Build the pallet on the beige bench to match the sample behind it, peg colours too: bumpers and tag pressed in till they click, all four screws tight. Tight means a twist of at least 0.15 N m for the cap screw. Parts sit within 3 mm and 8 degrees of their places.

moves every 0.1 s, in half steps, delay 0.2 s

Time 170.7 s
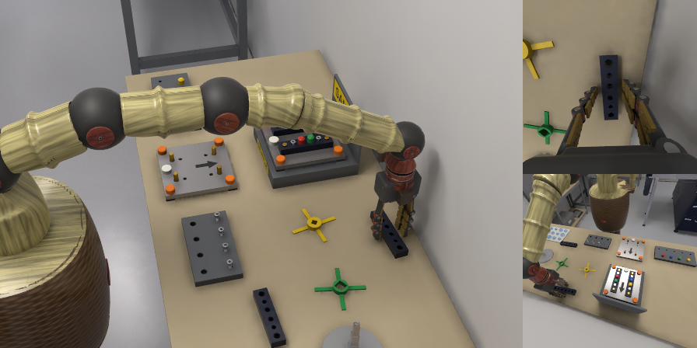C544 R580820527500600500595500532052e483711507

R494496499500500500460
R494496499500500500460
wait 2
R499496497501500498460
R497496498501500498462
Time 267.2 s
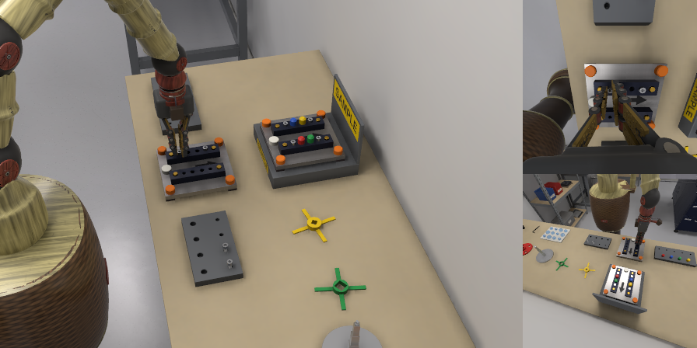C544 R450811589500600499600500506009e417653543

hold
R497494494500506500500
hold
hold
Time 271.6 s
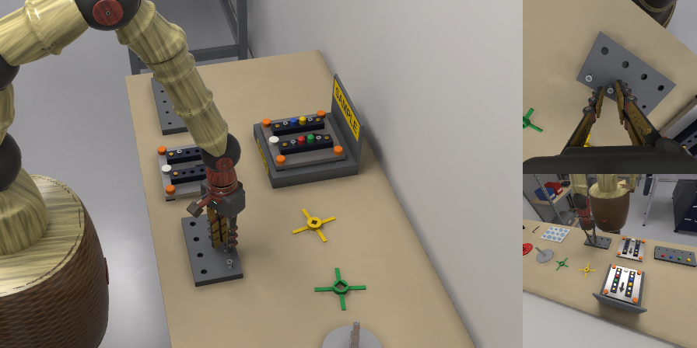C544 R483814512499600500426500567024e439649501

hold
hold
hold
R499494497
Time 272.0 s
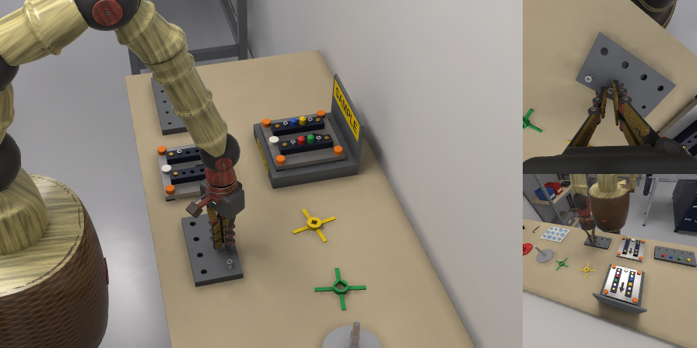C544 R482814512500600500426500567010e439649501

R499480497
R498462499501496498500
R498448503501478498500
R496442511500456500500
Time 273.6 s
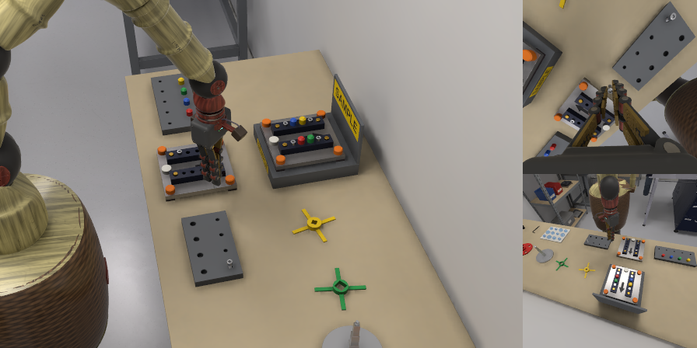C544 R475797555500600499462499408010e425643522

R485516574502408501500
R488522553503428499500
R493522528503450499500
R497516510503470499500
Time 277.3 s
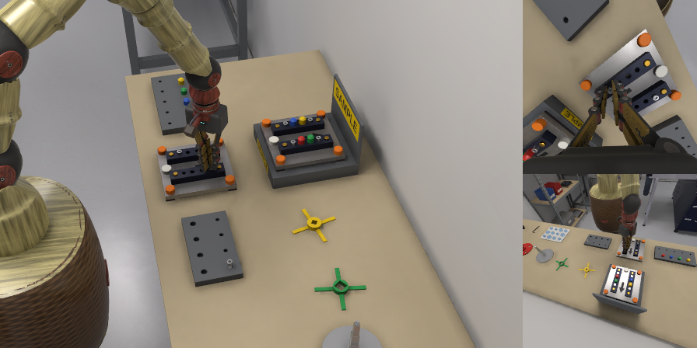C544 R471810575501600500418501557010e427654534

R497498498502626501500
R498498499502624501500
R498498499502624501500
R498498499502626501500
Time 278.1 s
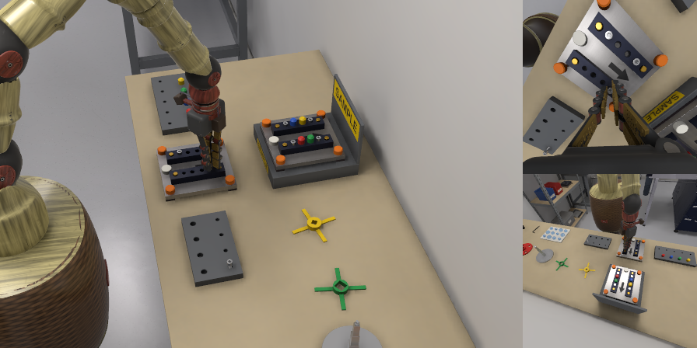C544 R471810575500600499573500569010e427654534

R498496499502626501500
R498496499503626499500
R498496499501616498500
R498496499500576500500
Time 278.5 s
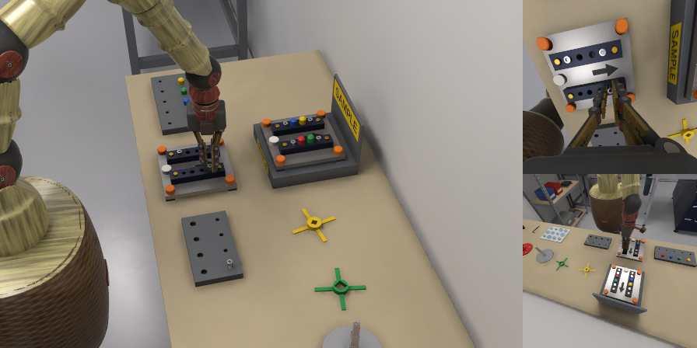C544 R471810575500600500599500486010e427654534

hold
hold
hold
R499496497500500500510
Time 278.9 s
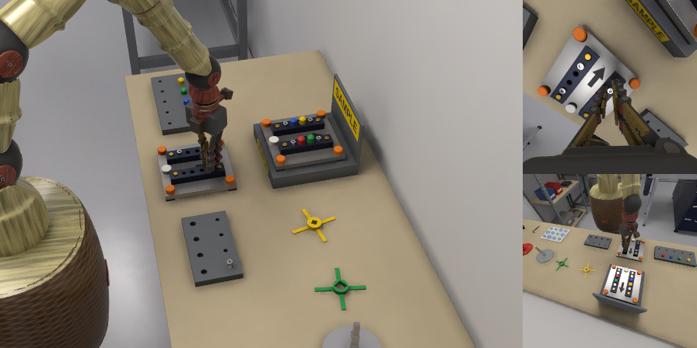C544 R471810575500600500583500445010e427654534

R499496497500500500508
hold
hold
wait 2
R498496499500474500500
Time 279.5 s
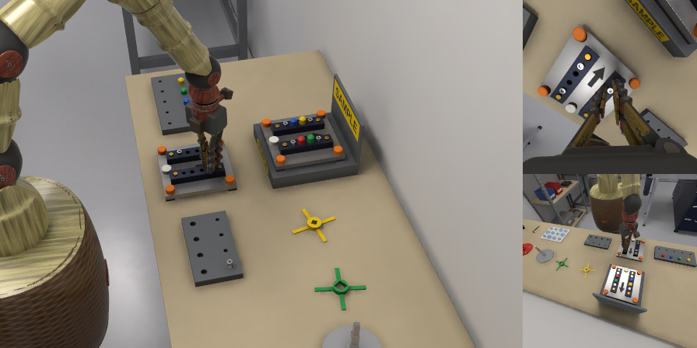C544 R471810575500600499583500445018e427654534

R497494498500426500500
R498494496500388500500
R499496497500376500500
R499496497500374500500
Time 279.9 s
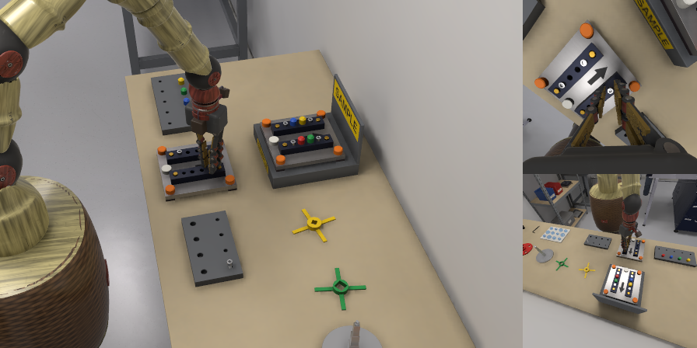C544 R471810575500600499597500475018e427654534

R499496497500374500500
R499496497500374500500
R499498497500374500500
R499498497500374500500
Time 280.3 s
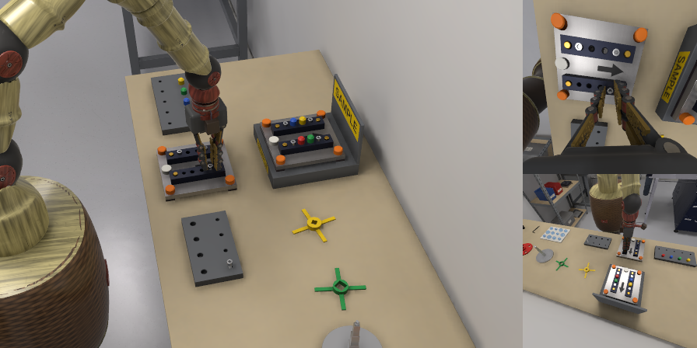C544 R471810575500600500580500560018e427654534

R499496497500374500500
R499496497500372500500
R499496497501372498500
R499496497501374498500
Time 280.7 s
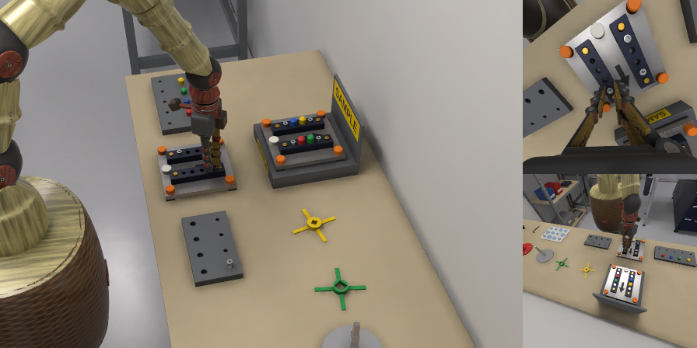C544 R471810575500600500504500600018e428654534

R499496497498374499500
R501496498498374499500
R500498500498374499500
R498496499500374500500
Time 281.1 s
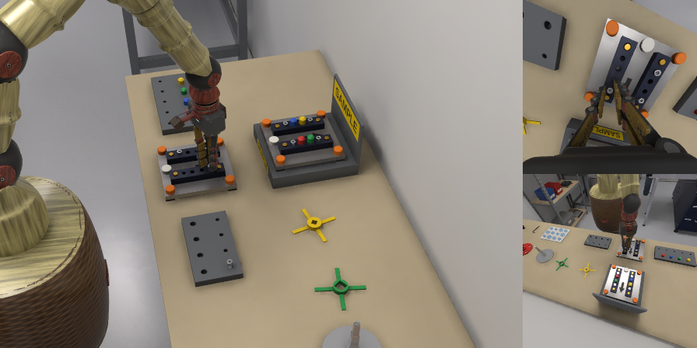C544 R471810575500600500424500565018e428654534

R497496498500374500500
R499496497500374500500
R499496497501372498500
R498496499501372498500
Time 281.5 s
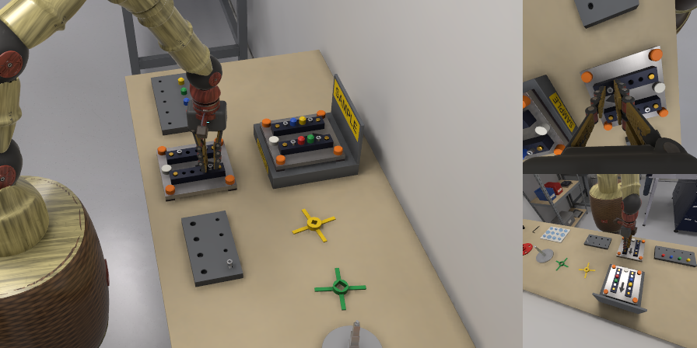C544 R471810575500600500402500481018e428654534

R497496498498374499500
R498498499498374499500
R498498499500374500500
R497498498500374500500
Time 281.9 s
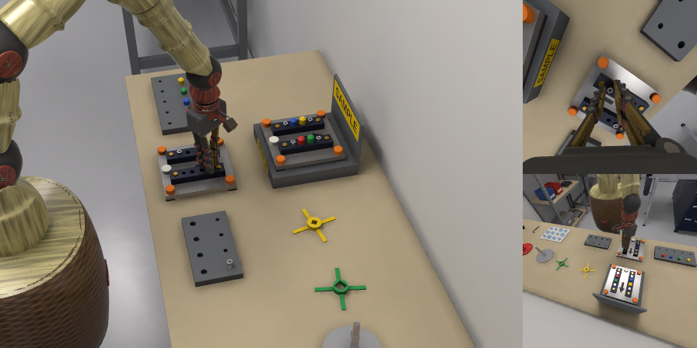C544 R471810575500600500453500411018e427654534

R498498496500374500500
R497498498500400500482
R498496499500448500500
R498496499
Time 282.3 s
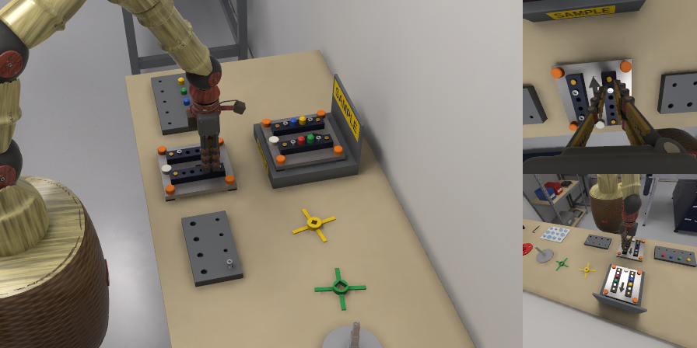C544 R471810575500600500539500408018e428654534

R499496497
hold
hold
hold
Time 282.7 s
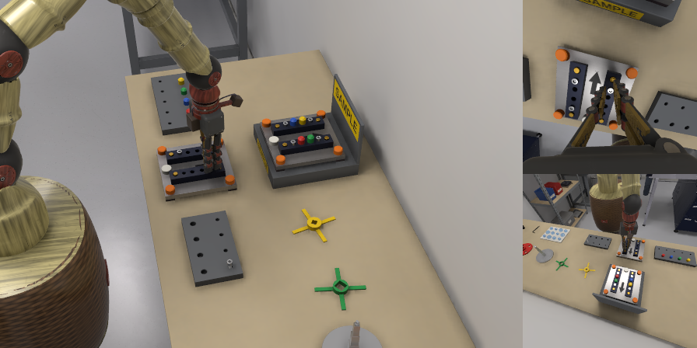C544 R471810575500600499550500414011e428654534

hold
hold
hold
R499496497501526498500
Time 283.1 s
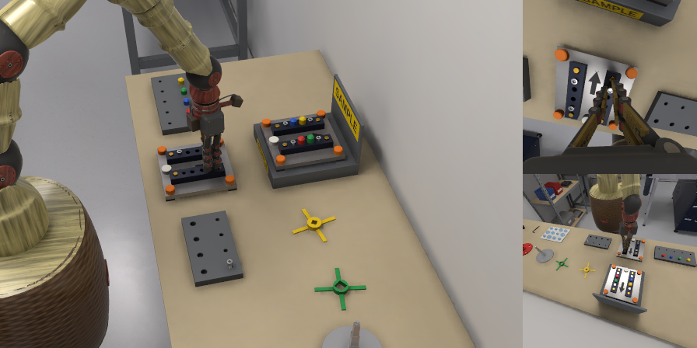C544 R471810575500600499550500414009e428654534

R499496497501574498500
R499496497502610501500
R499496497502624501500
R499496497502626501500
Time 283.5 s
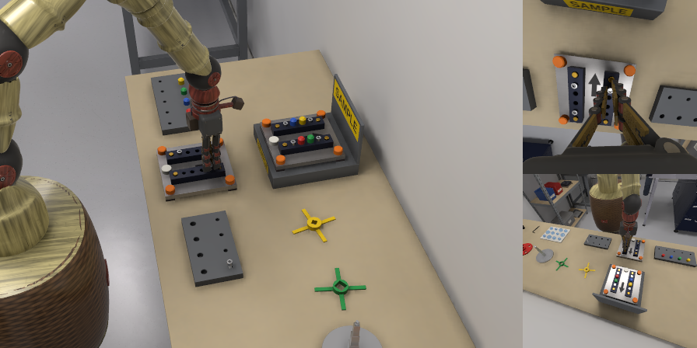C544 R471810575500600500519500402009e428654534

R499496497500626500500
R499496497500626500500
R499496497500626500500
R498496496502628501500
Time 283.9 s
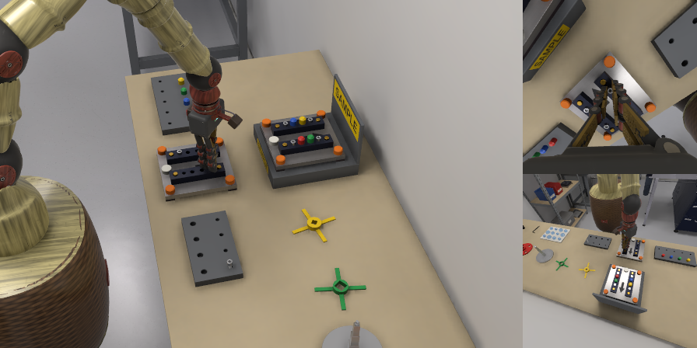C544 R471810575500600500436500423009e428654534

R498496496502628501500
R498496496502626501500
R498496496500626500500
R497496498502626501500
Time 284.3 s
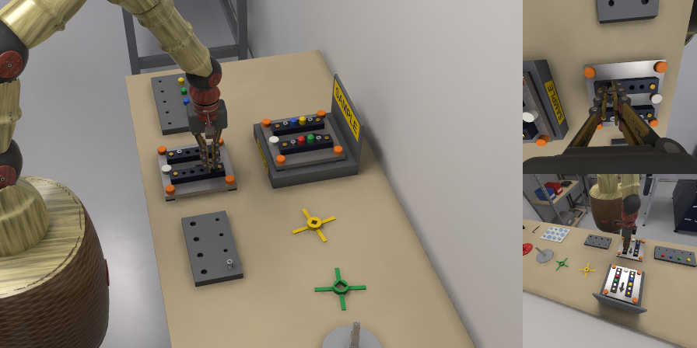C544 R471810575500600500400500502009e428654534

R497496498502626501500
R497496498502626501500
R497496498502626501500
R497496498502628501500
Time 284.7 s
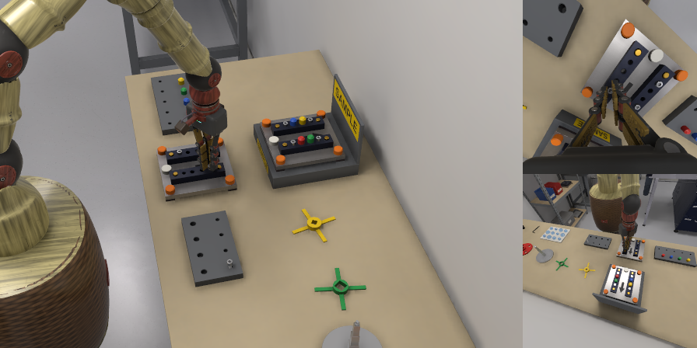C544 R471810575500600500439500579008e427654534

R497496498502628501500
R497496498502626501500
R498496499502626501500
R498496499502626501500
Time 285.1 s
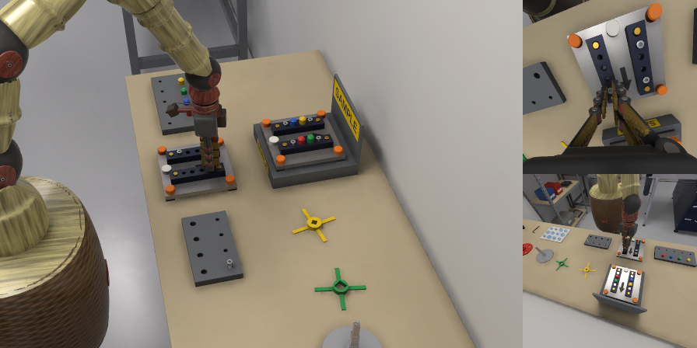C544 R471811575500600500524500597008e427654534

R498496499503626499500
R498496499503626499500
R498496499502626501500
R498496499502628501500
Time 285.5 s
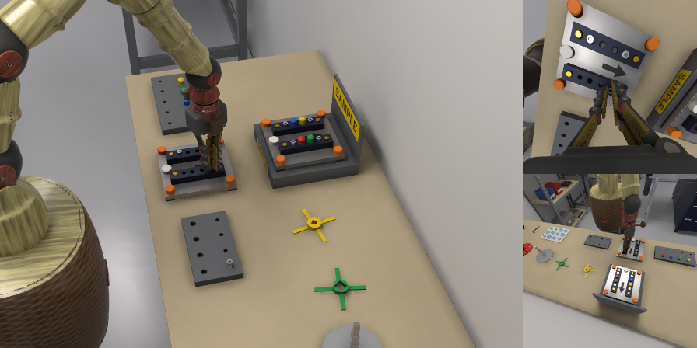C544 R471811575500600500591500542008e427654534

R498496499500628500500
R498496499500600500500
R498496499500552500500
hold
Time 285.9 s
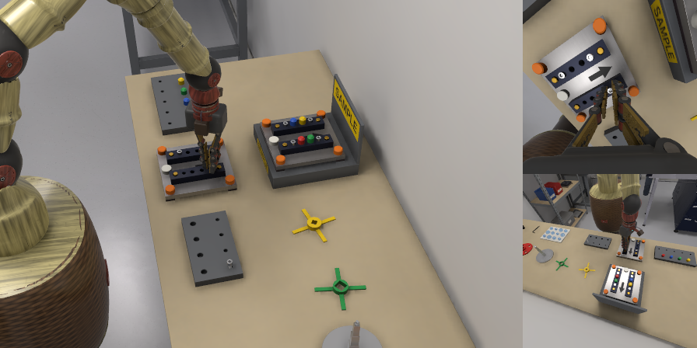C544 R471811575500600500590500456008e428654534

hold
hold
R499496497500500500510
hold
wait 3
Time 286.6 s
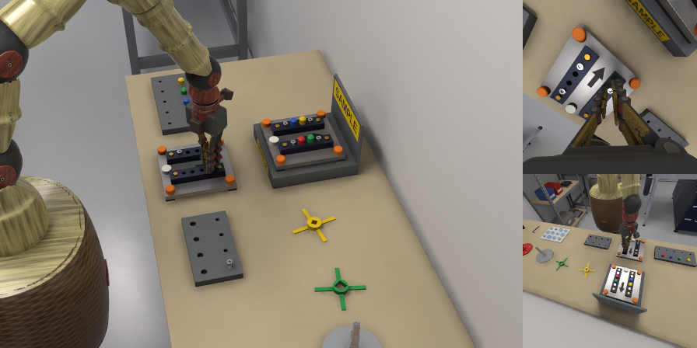C544 R471811575500600499583500444008e428654534

hold
hold
hold
R497496498500472500500
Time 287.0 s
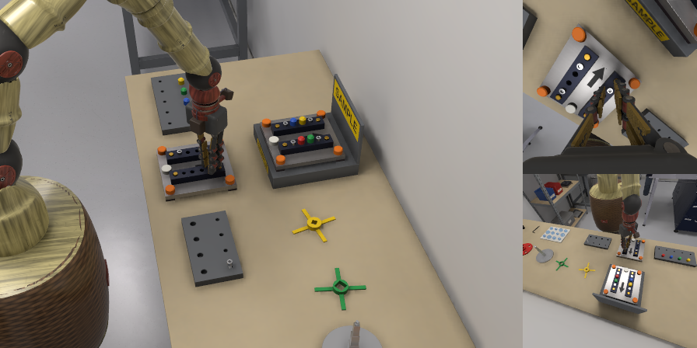C544 R471811575500600499583500444019e428654534

R497494498500424500500
R498494496500388500500
R499494497500376500500
R499496497500374500500
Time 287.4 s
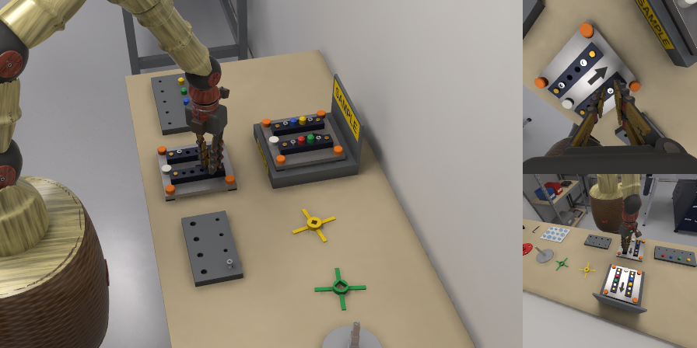C544 R471810575500600499597500475019e427654534

R499496497500374500500
R499498497500374500500
R499496497500374500500
R499496497500374500500
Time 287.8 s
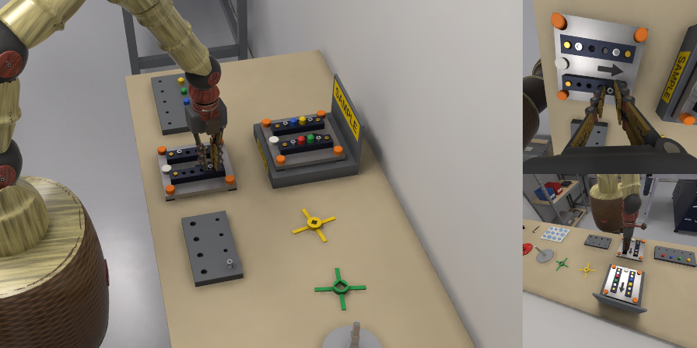C544 R471810575500600500580500560019e427654534

R499496497500374500500
R499498497500374500500
R499498497500372500500
R499496497501372498500
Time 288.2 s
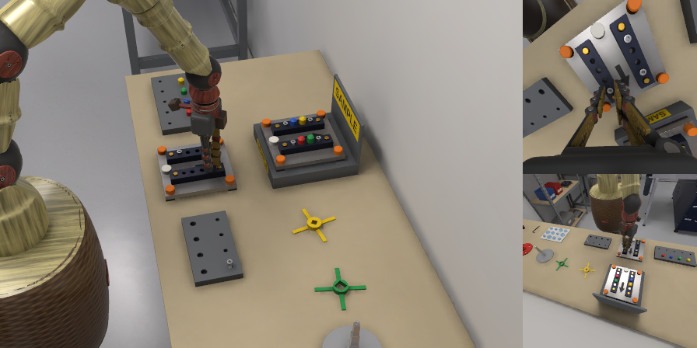C544 R471810575500600500504500600019e428654534

R501496498501374498500
R501496498498374499500
R498496499498374499500
R498496499500374500500
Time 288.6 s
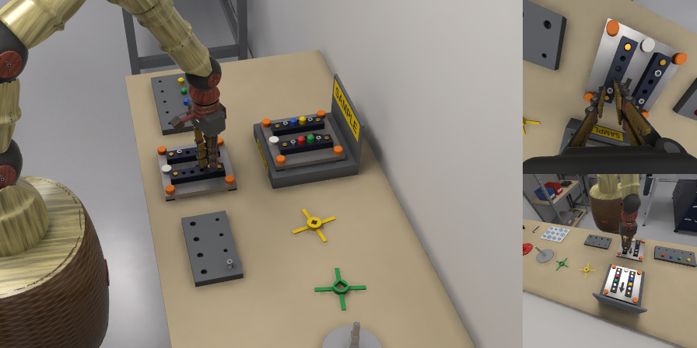C544 R471810575500600500424500565019e428654534

R498496499500374500500
R499496497500374500500
R498496499501374498500
R498496499501374498500
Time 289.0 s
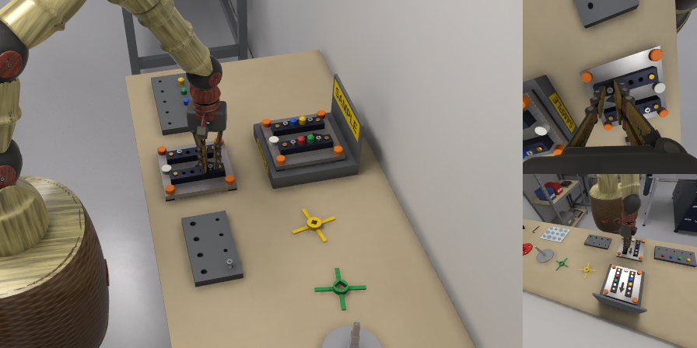C544 R471810575499600500402499481019e428654534

R497498498499372497500
R497498498498372499500
R497496498498374499500
R498496499500374500500
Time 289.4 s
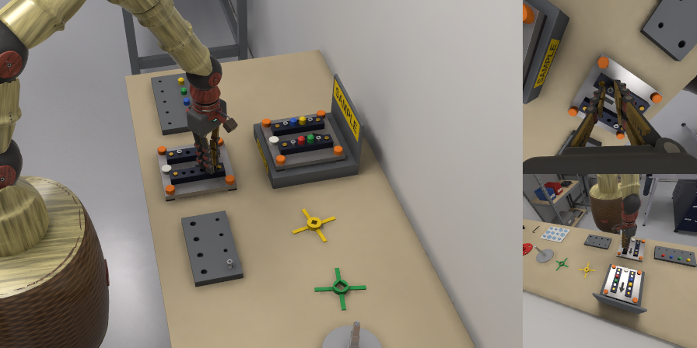C544 R471810575500600500454500411019e427654534

R498498496500374500500
R498500496500400500481
R499498497500448500500
hold
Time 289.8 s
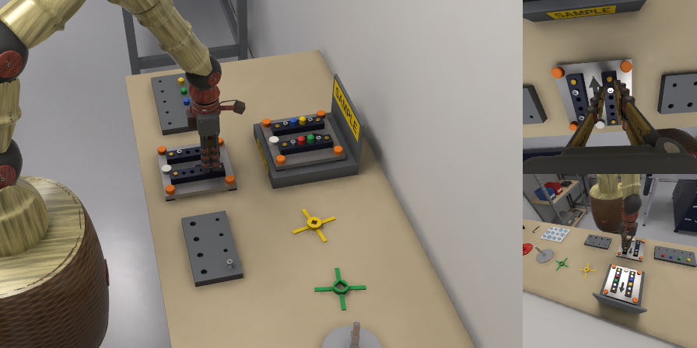C544 R471810575500600500539500408019e428654534

hold
hold
hold
hold
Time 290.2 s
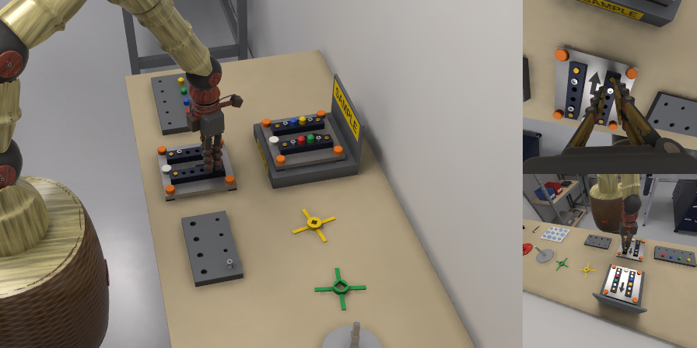C544 R471811575500600500551500414013e428654534

hold
hold
hold
R499496497500526500500
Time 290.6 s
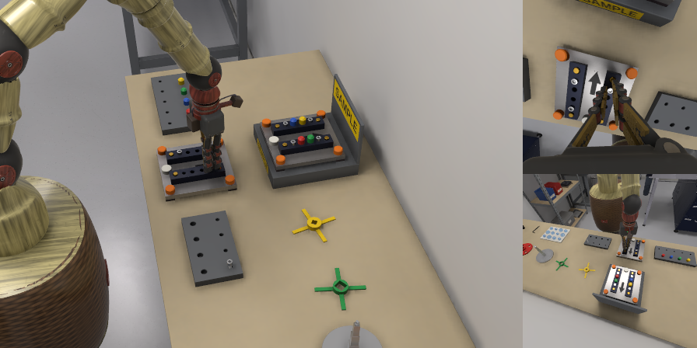C544 R471811575500600500550500414010e428654534

R499496497500574500500
R499496497500610500500
R499496497500624500500
R499496497500626500500
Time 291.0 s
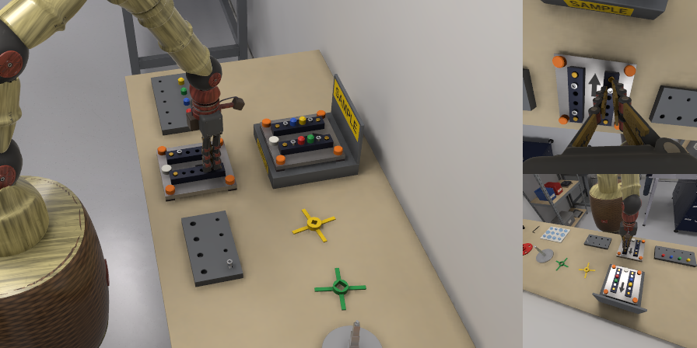C544 R471811575500600500520500402010e428654534

R499496497500628500500
R499496497500626500500
R498496496503626499500
R498496496503626499500
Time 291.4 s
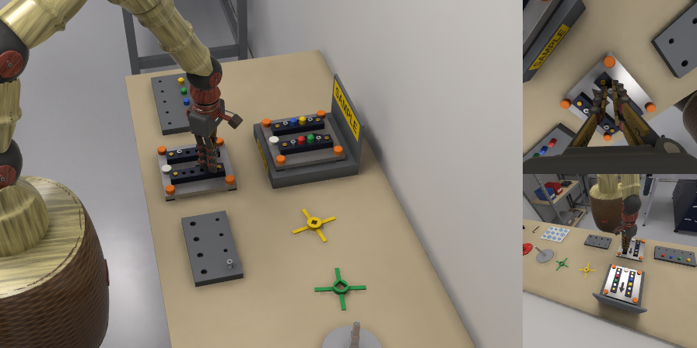C544 R471811575500600500436499423010e428654534

R498496496502628501500
R498496496501626503500
R497496498501626503500
R497496498502626501500
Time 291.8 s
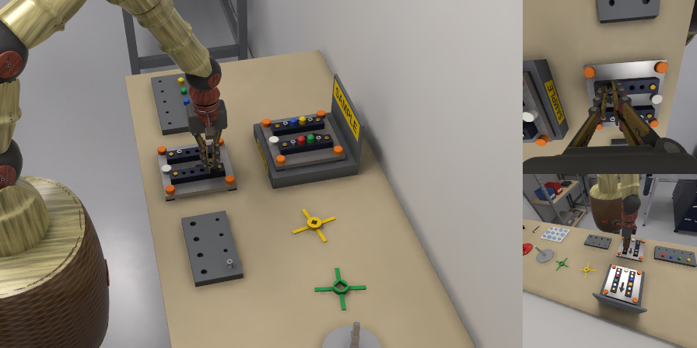C544 R471811575500600500400500502010e428654534

R497496498502628501500
R497496498502626501500
R497496498502626501500
R497496498502626501500
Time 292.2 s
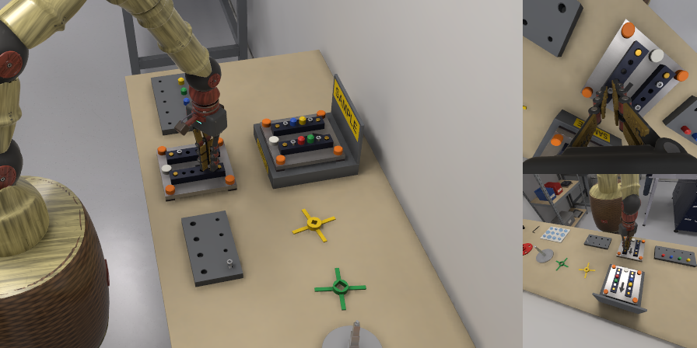C544 R471811575501600500440500580010e427654534

R498496499502626501500
R498496499502626501500
R498496499502628501500
R498496499503628499500
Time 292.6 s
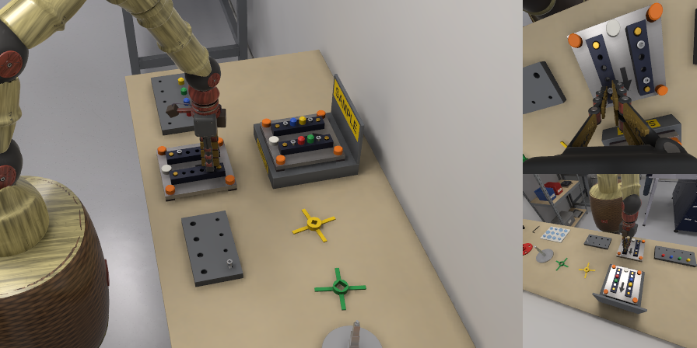C544 R471811575500600499524501597010e427654534

R498496499503626499500
R498496499503626499500
R498496499502626501500
R498496499502626501500
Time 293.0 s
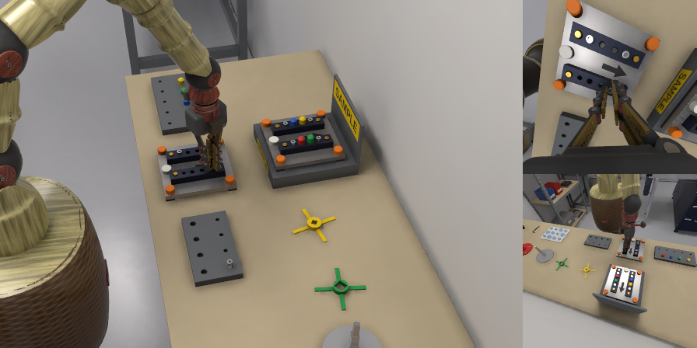C544 R471811575500600499591500542010e428654534

R498496499500626500500
R498496499500600500500
R499496497501552498500
hold
